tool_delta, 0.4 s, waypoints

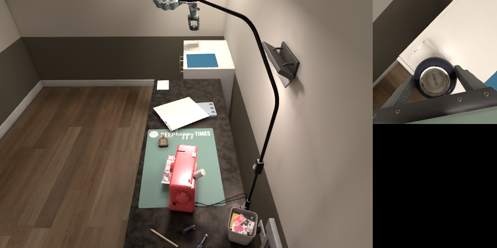R 80 946 2686, 9 98 16, 86 1 -52, 91. Base. Camera 1148, 0 65 76, 100 0 0

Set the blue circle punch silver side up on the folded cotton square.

R472496608489500553490 B500500500
